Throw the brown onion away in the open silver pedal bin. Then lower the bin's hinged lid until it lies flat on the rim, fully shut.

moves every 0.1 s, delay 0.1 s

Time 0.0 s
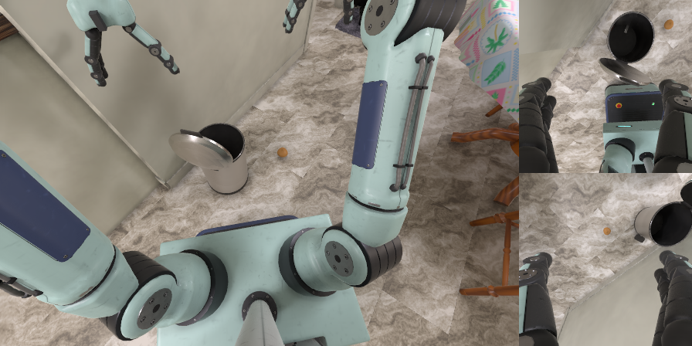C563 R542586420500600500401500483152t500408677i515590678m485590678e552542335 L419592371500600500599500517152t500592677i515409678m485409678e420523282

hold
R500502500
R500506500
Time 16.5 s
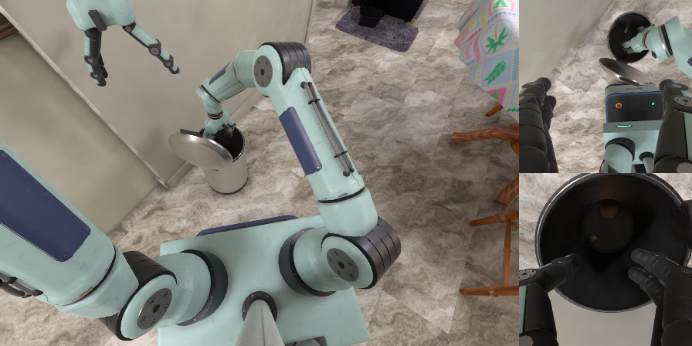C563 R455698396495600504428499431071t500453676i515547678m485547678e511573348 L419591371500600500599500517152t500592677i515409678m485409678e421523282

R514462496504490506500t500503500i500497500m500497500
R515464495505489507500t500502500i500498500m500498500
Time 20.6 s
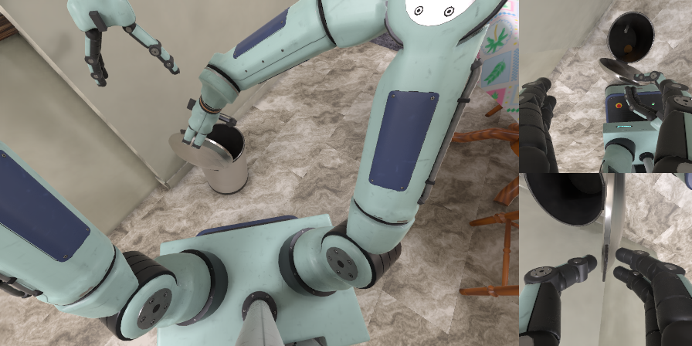C563 R446638358453586517477507403026t500476676i515524678m485523678e548529318 L419592371500600500599500517152t500592677i515409678m485409678e420523282

hold
Rt500502500i500499500m500498500
Rt500506500i500495500m500495500
hold
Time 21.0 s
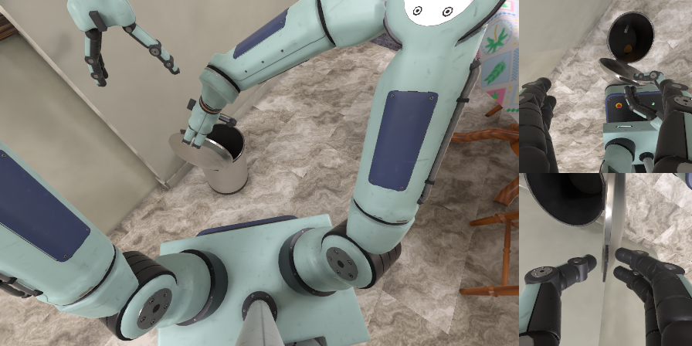C563 R446639358453586517477507403025t500476677i515523678m485523678e547529318 L419592371500600500599500517152t500592677i515409678m485409678e420523282

Rt500505500i500495500m500495500
Rt500503499i500499500m500498500
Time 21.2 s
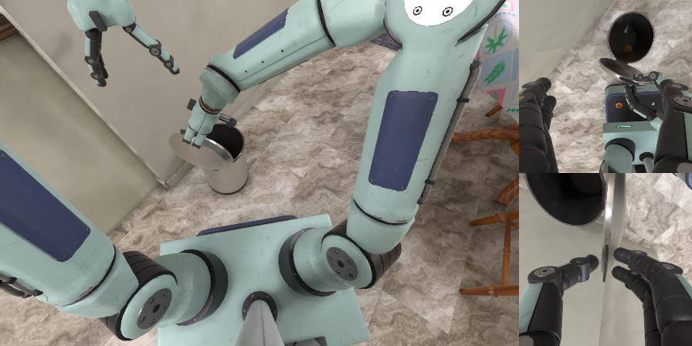C563 R446639358453586517477507403018t500480677i515520678m485520678e547529318 L419592371500600500599500517152t500592677i515409678m485409678e420523282

Rt500507498i500496499m500495499
Rt500501500i500500501m500499500
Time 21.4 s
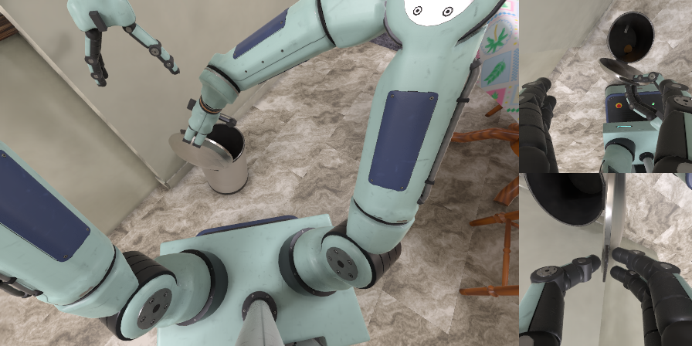C563 R446639358453586517477507403015t500481677i515518678m485518678e547529318 L419592371500600500599500517152t500592677i515409678m485409678e420523282

Rt500499500i500498500m500499500
Rt500497501
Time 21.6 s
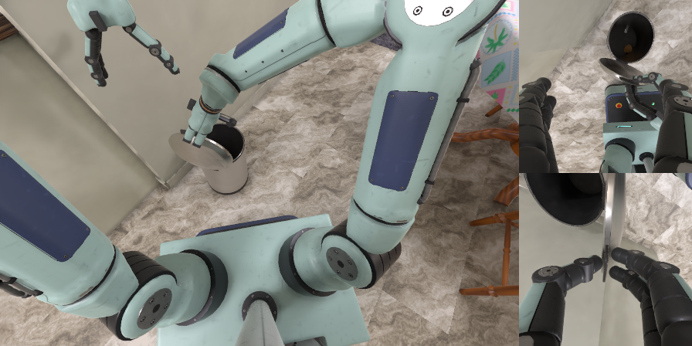C563 R446639358453586517477507403009t500485676i515517678m485516678e547529318 L419592371500600500599500517152t500592677i515409678m485409678e420523282

hold
hold
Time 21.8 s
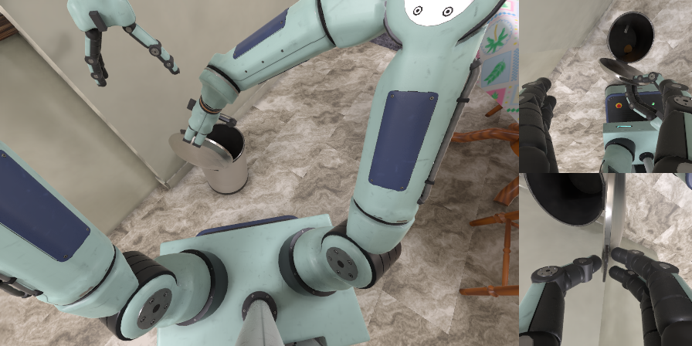C563 R446639358453586517477507403012t500482677i515517678m485516678e547529318 L419592371500600500599500517152t500592677i515409678m485409678e420523282

R501500502499500501500
R502500504498500502500
R503500508497500503500
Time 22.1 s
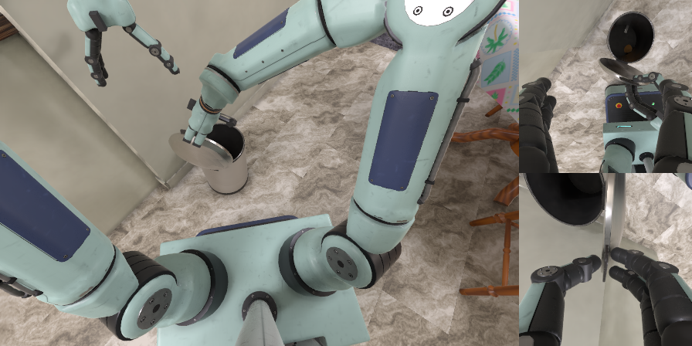C563 R446639358452586517477506403012t500482677i515516678m485516678e548529319 L419592371500600500599500517152t500592677i515409678m485409678e421523282

R502500511496500503500
R504500517494500505500
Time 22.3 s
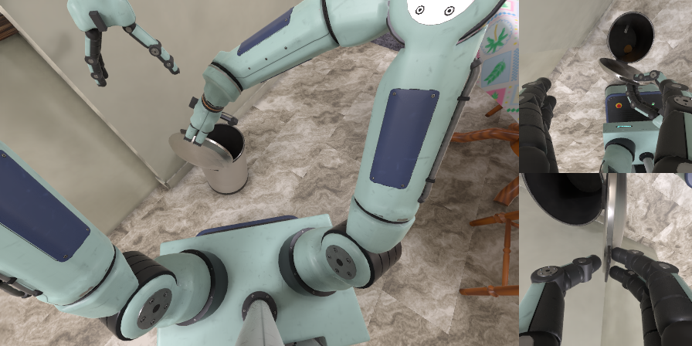C563 R447639360450586515477504403012t500482677i515517678m485517678e550530321 L419592371500600500599500517152t500592677i515409678m485409678e420523282

R505501520493500506500
R507502524491500507500
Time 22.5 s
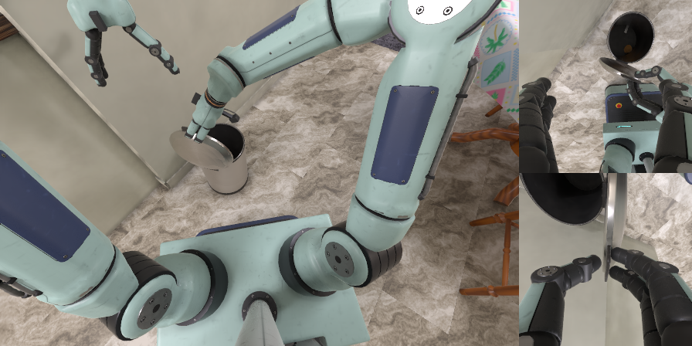C563 R448638363448585512477499403012t500482677i515517678m485517678e553533325 L419592371500600500599500517152t500592677i515409678m485409678e421523282

R507503525490500508500
R508504528490501510500
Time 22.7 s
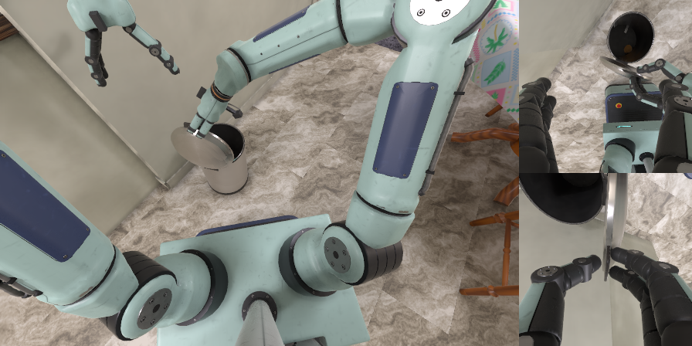C563 R449639367444583507477492403012t500482677i515517678m485517678e558538330 L419592371500600500599500517152t500592677i515409678m485409678e421523282

R507505529490501510500
R507507529489501509500
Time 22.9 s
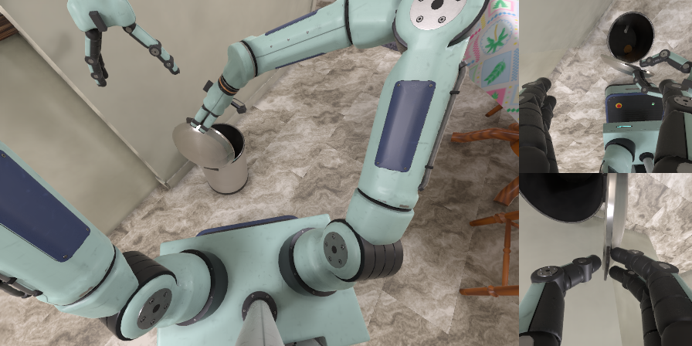C563 R450639373439579501477484404012t500482677i515517678m485517678e564545337 L419592371500600500599500517152t500592677i515409678m485409678e420523282

R507508528489501509500
R507509526490502509500
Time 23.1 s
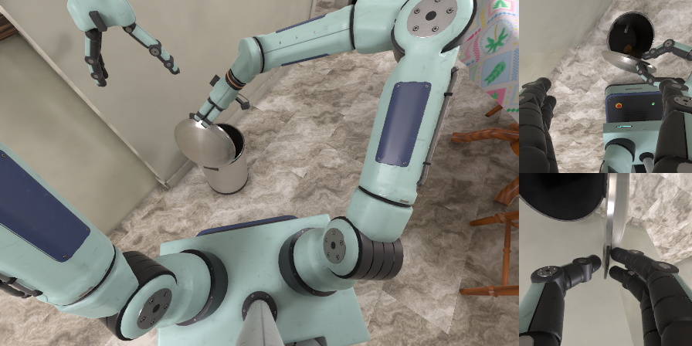C563 R451640377435576497478477405012t500482677i515517678m485517678e569553343 L419592371500600500599500517152t500592677i515409678m485409678e420523282

R507510526490503509500
R506511526490503509500
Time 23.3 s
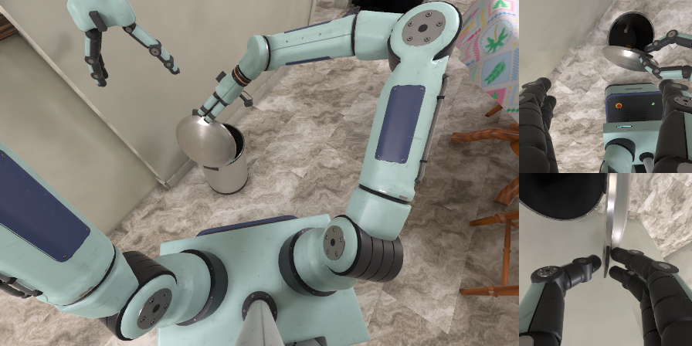C563 R453642383431572492478469408012t500482677i515517678m485517678e573562348 L419592371500600500599500517152t500592677i515409678m485409678e420523282

R506512526490502509500
R506513525490502509500e507538515
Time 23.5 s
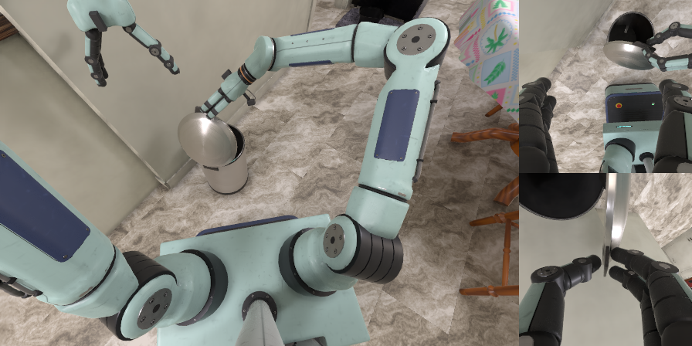C563 R454644390425565487479459411012t500482677i515516678m485517678e576570352 L419592371500600500599500517152t500592677i515409678m485409678e420523282

R505513525489503508500e504537513
R505514524489504508500
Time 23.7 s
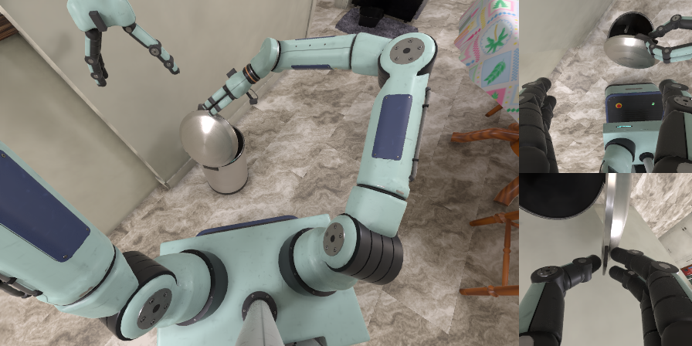C563 R455646395421559484481451415012t500482677i515516678m485517678e578578355 L419592371500600500599500517152t500592677i515409678m485409678e420523282

R505515523490504508500
R505518523490504508500
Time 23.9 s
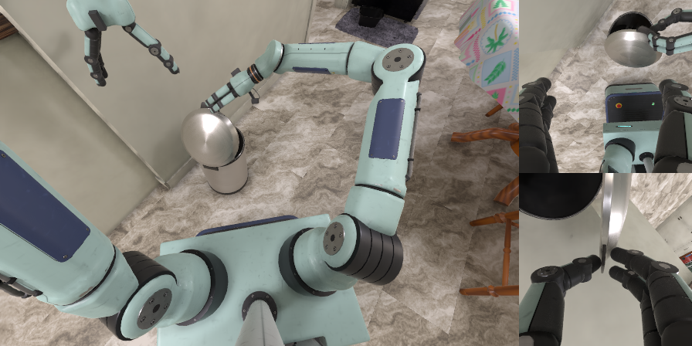C563 R456648399418555482481445419012t500482677i515516678m485517678e578586358 L419591371500600500599500517152t500592677i515409678m485409678e420523282

R504519522490504507500
R504520520489504507500
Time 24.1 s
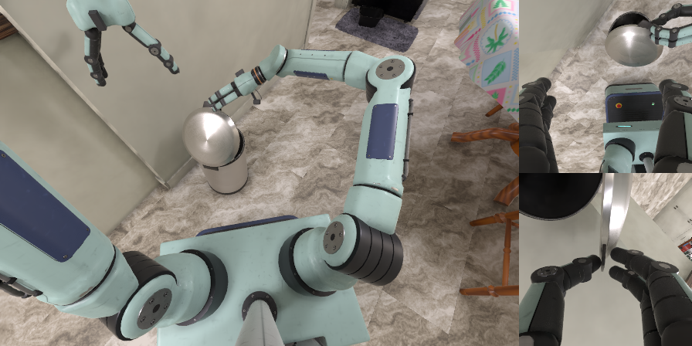C563 R457652405414547480483436425012t500482677i515516678m485517678e579594360 L419591371500600500599500517152t500592677i515409678m485409678e420523282

R505520519490505507500
R506521519490505507500
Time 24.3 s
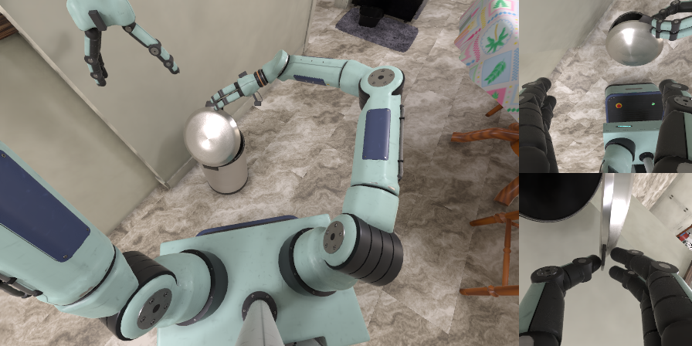C563 R458656409411541479484430431012t500482677i515516678m485517678e578602362 L419591371500600500599500517152t500592677i515409678m485409678e420523282

R506521518489505507500
R505523517489505506500
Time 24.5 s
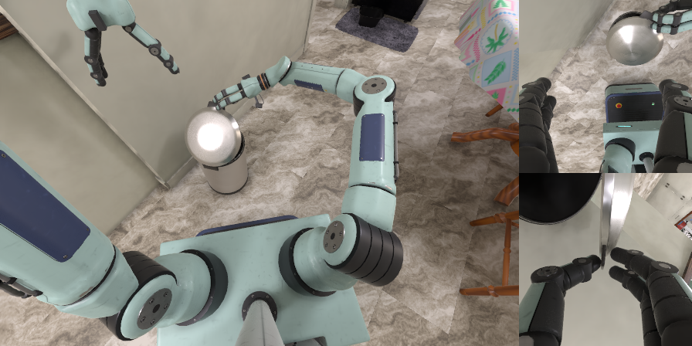C563 R459661413409535479485424437012t500482677i515516678m485517678e577609362 L419591371500600500599500517152t500592677i515409678m485409678e420523282

R504524516489506506500
R504524515490506506500
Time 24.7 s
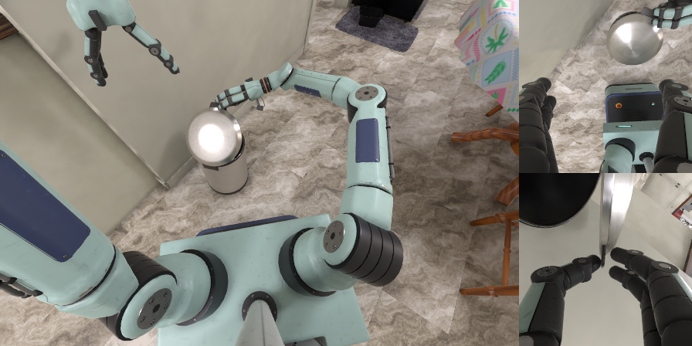C563 R460664416407530479487420442012t500482677i515516678m485517678e576617363 L419591371500600500599500517152t500592677i515409678m485409678e420523282

R504525514490506506500
R503525513489506506500
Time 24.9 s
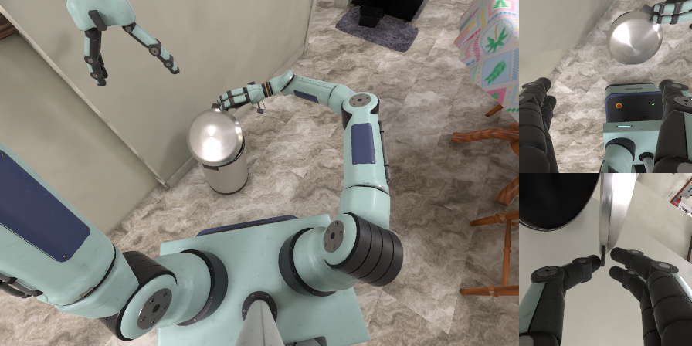C563 R461670420405523481489414451012t500482677i515516678m485517678e574624363 L419591371500600500599500517152t500592677i515409678m485409678e420523282

R503526512489506505500
R503526511489506505500
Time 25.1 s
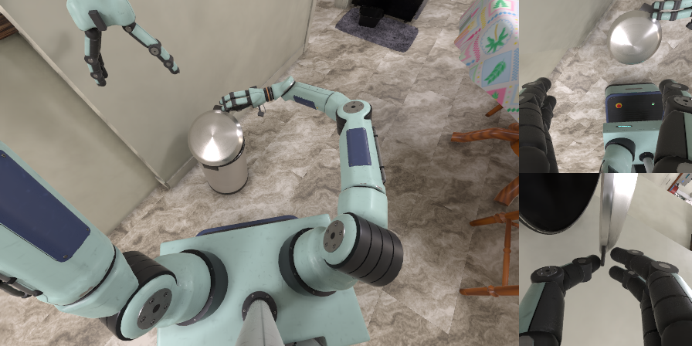C563 R462675423403518483491410458012t500482677i515516678m485517678e572631363 L419591371500600500599500517152t500592677i515409678m485409678e420523282

R502526509489506505500
R501523507490505504500
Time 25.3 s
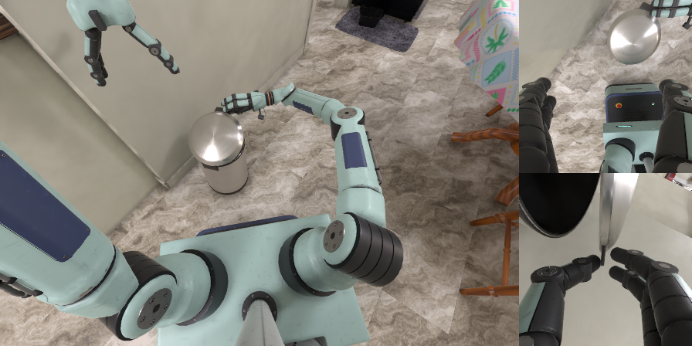C563 R463681425402513486492406466012t500482677i515516678m485517678e569637362 L419591371500600500599500517152t500592677i515409678m485409678e420523282

R501520506492505503500
R500517504493504502500t500501499
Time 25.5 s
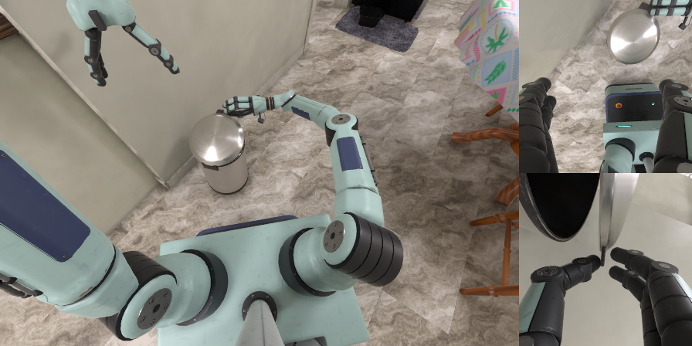C563 R463686427401509489494404474012t500482677i515516678m485517678e566643361 L419591371500600500599500517152t500592677i515409678m485409678e420523282

R500514503494503502500
R500509502496502501500
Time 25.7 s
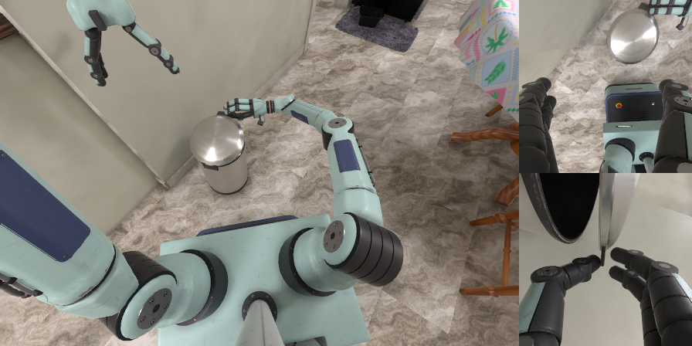C563 R463689428401507491495402479012t500482677i515516678m485517678e565646360 L419591371500600500599500517152t500592677i515409678m485409678e420523282

R500506501498502501500
R500503501
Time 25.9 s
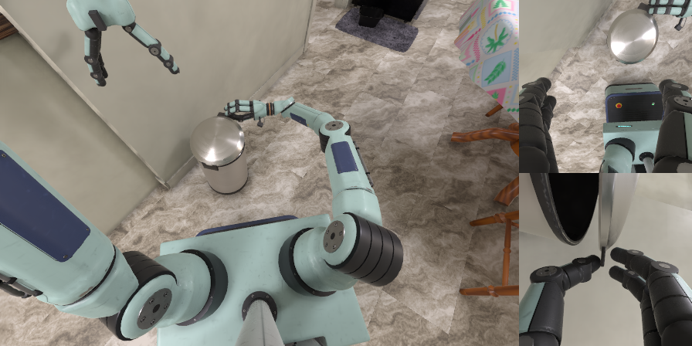C563 R463691428400505492496402482012t500482676i515516678m485517678e563648360 L419591371500600500599500517152t500592677i515409678m485409678e420523282

hold
hold
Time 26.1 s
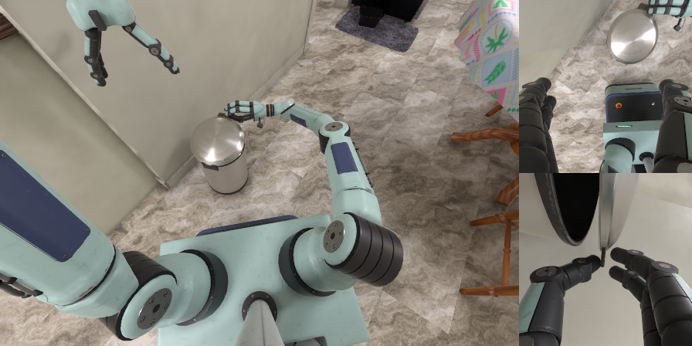C563 R463692428400505493496402483012t500482676i515516678m485517678e563649359 L419591371500600500599500517152t500592677i515409678m485409678e420523282

hold
R500502500499501500500t500501500
R500504500498501501500
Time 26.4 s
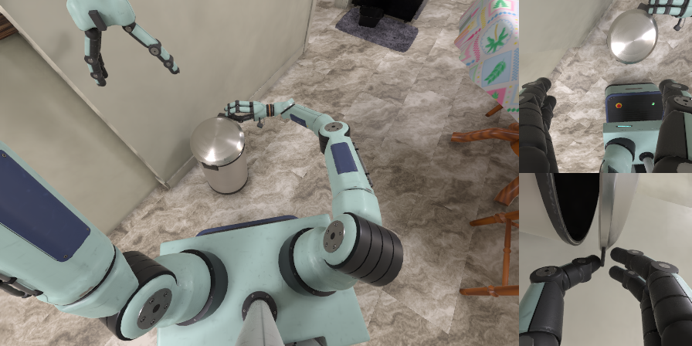C563 R463692428400505494496402483012t500482676i515516678m485517678e563649359 L419591371500600500599500517152t500592677i515409678m485409678e420523282

R500507501496501501500
R500510502496502501500t500501500
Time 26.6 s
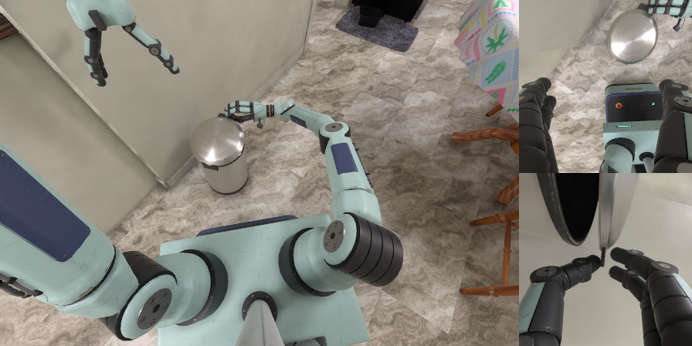C563 R463693428400504494497401484012t500482676i515516678m485517678e563650359 L419591371500600500599500517152t500592677i515409678m485409678e420523282

R500512501495503501500
R501512501495503502500
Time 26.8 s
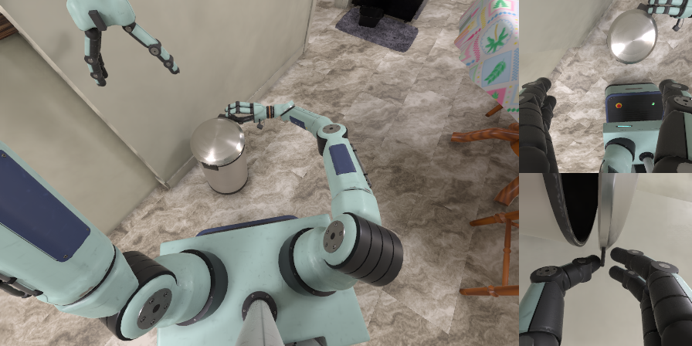C563 R463695429400503495497401487012t500482676i515516678m485517678e562652359 L419591371500600500599500517152t500592677i515409678m485409678e421523282

R501512501495503502500
R500512501496503501500t500501500
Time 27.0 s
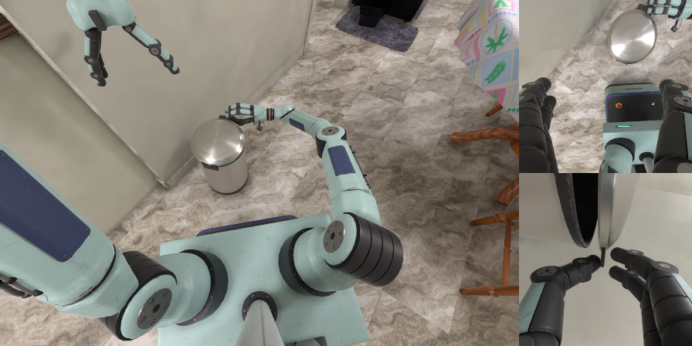C563 R463698429400502497498400491012t500482677i515516678m485517678e561654358 L419591371500600500599500517152t500592677i515409678m485409678e420523282

R500510501496502501500
R500508500496502501500
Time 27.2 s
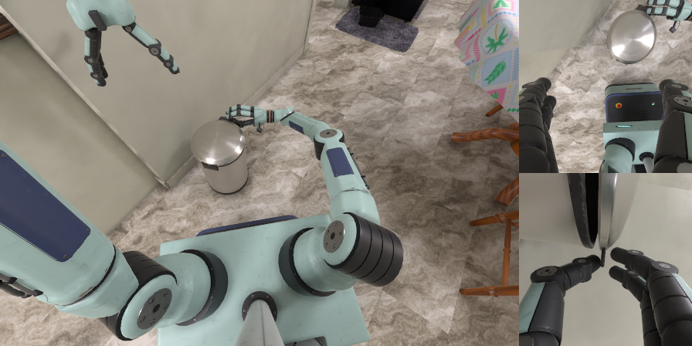C563 R463700429400501499499400494012t500482677i515516678m485517678e560656357 L419591371500600500599500517152t500592677i515409678m485409678e420523282

R500507500
R500505500498501500500
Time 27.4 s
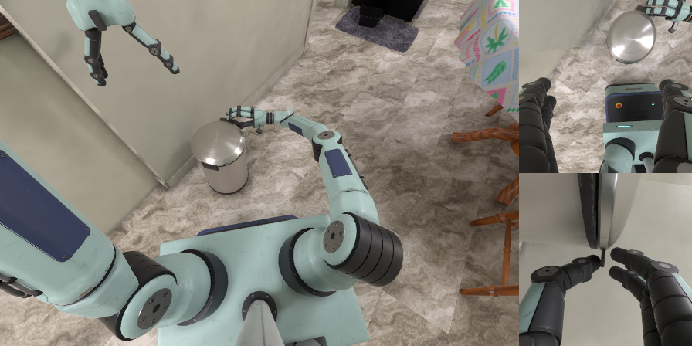C563 R463702429400500501500400497012t500482677i515516678m485517678e559658356 L419591371500600500599500517152t500592677i515409678m485409678e421523282

R499504500498501500500
R500503499
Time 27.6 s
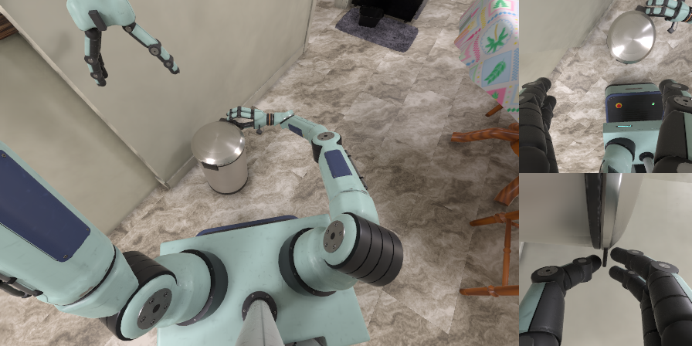C563 R463703430400500501500400499012t500482677i515516678m485517678e559658356 L419591371500600500599500517152t500592677i515409678m485409678e421523282

Rt500499500
hold
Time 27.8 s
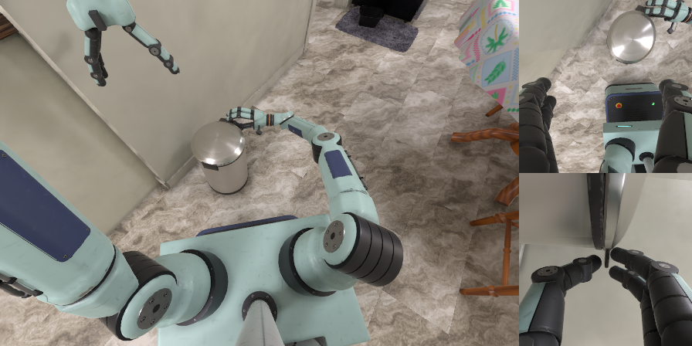C563 R463704429400500502500400500011t500483677i515516678m485517678e559659356 L419591371500600500599500517152t500592677i515409678m485409678e420523282

hold
R500499501t500498500i500502500m500502500
R501499501
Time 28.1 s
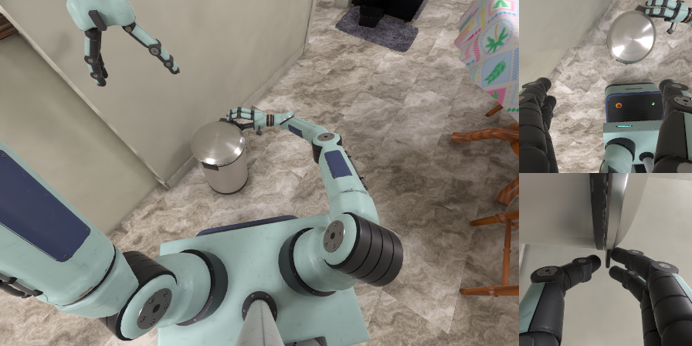C563 R463704429400500502500400500012t500482677i515516678m485517678e559659356 L419591371500600500599500517152t500592677i515409678m485409678e420523282

R502499501t500495500i500505500m500505500
R504499501t500499500i500502500m500501500
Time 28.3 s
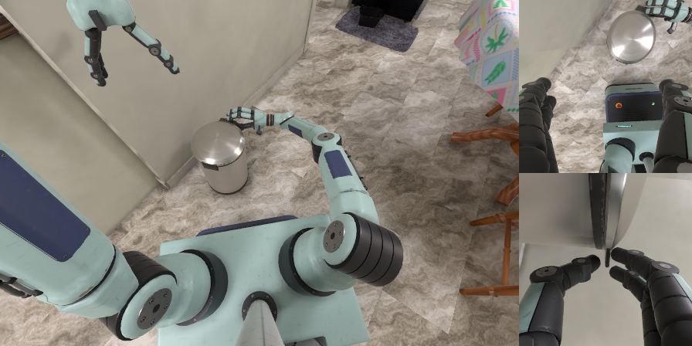C563 R464704430400500502500400500015t500481677i515517678m485518678e559659356 L419591371500600500599500517152t500592677i515409678m485409678e421523282

R508499501t500496500i500504500m500504500
R512498501t500499500i500502500m500502500
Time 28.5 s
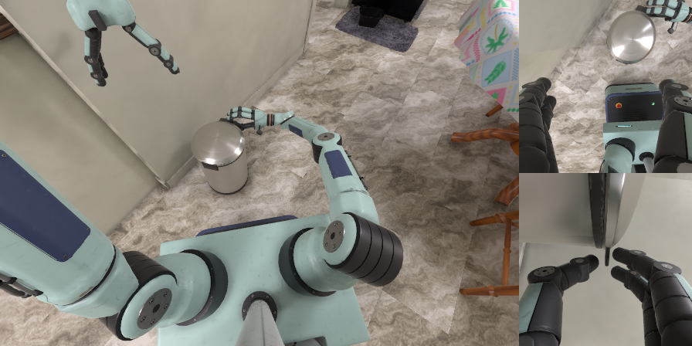C563 R464704430400500502500400500019t500478677i515520678m485520678e559659356 L419591371500600500599500517152t500592677i515409678m485409678e420523282

R516499501t500495500i500505500m500505500
R520499501t500499500i500501500m500501500
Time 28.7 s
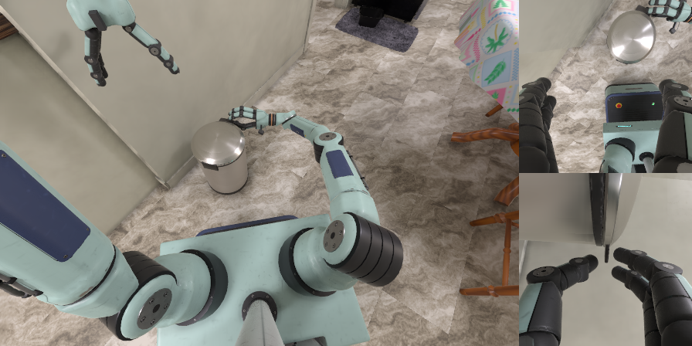C563 R467703430400500502500400500022t500477677i515521678m485521678e561658356 L419591371500600500599500517152t500592677i515409678m485409678e420523282

R525499500t500496500i500504500m500504500
R529499499t500499500i500501500m500501500
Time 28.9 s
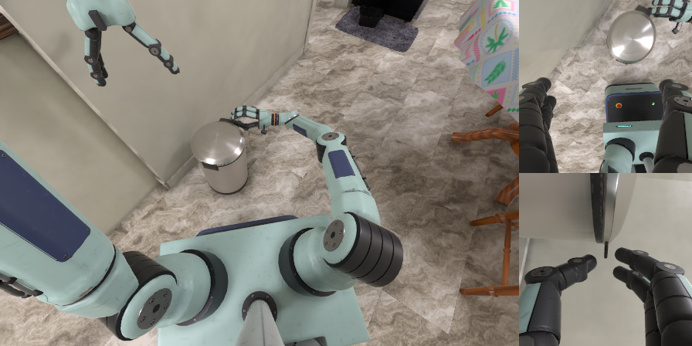C563 R471703430400500502500400500026t500475677i515523678m485523678e563658356 L419591371500600500599500517152t500592677i515409678m485409678e421523282

R529498499t500495500i500505500m500505500
R529497500t500499500i500501500m500501500
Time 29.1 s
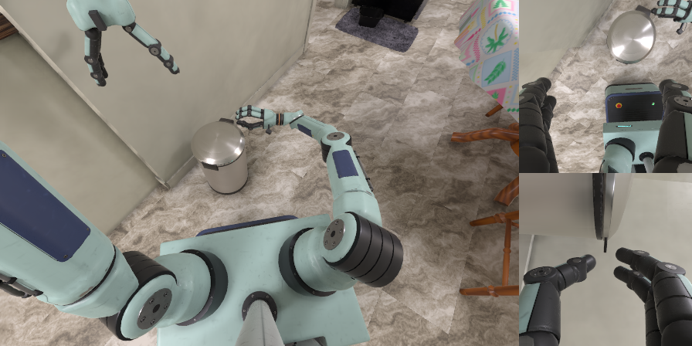C563 R475703430400500502500400500027t500474677i515524678m485524678e568657355 L419591371500600500599500517152t500592677i515409678m485409678e420523282

R529493500t500496500i500504500m500504500
R528491499t500499500i500501500m500501500
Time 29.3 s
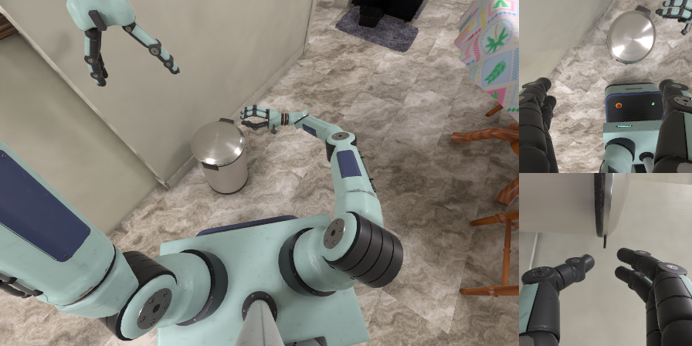C563 R483703430400500502500400500032t500472677i515526678m485526678e572657355 L419591371500600500599500517152t500592677i515409678m485409678e420523282

R528489499t500496500i500505500m500505500
R527489498t500499500i500501500m500501500
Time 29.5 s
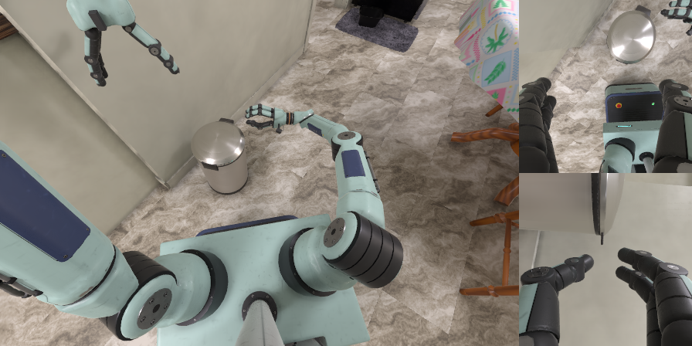C563 R489701430400500502500400500035t500471677i515528678m485528678e576655354 L419591371500600500599500517152t500592677i515409678m485409678e420523282

R524490498t500496500i500504500m500504500
R520491497t500499500i500501500m500501500
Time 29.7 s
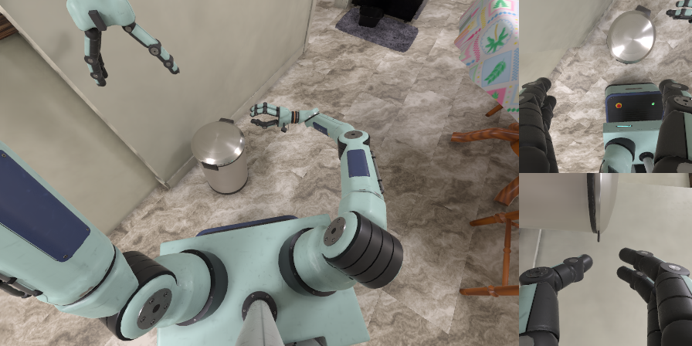C563 R495698430400500502500400500038t500469677i515530678m485530678e581653354 L419591371500600500599500517152t500592677i515409678m485409678e420523282

R516491498t500496500i500504500m500504500
R513493498t500493500i500507500m500507500
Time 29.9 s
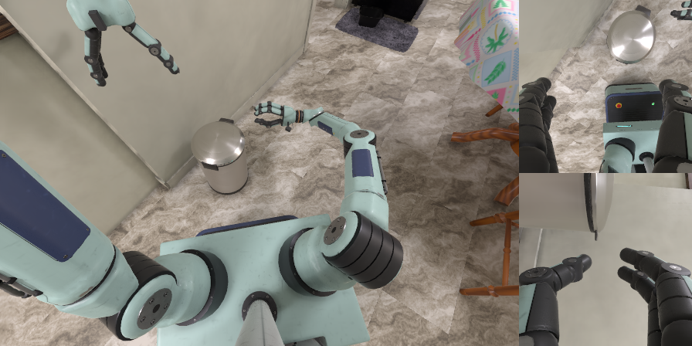C563 R499697429400500502500400500041t500468677i515531678m485531678e585651353 L419591371500600500599500517152t500592677i515409678m485409678e420523282

R509494499t500490500i500510500m500510500
R505496500t500489500i500511500m500511500
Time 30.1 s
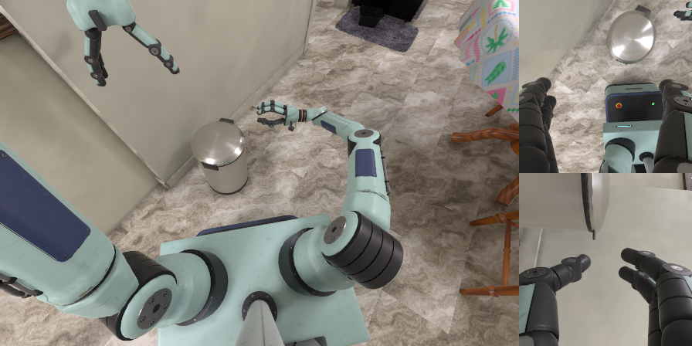C563 R501695429400500502500400500043t500466677i515532678m485532678e588650352 L419591371500600500599500517152t500592677i515409678m485409678e420523282

R502498500t500491500i500509500m500509500
R501499500
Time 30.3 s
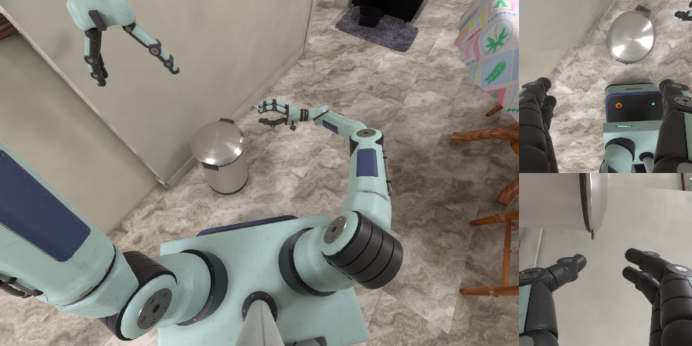C563 R503694429400500502500400500059t500458677i515540678m485540678e589649352 L419591371500600500599500517152t500592677i515409678m485409678e420523282

hold
hold
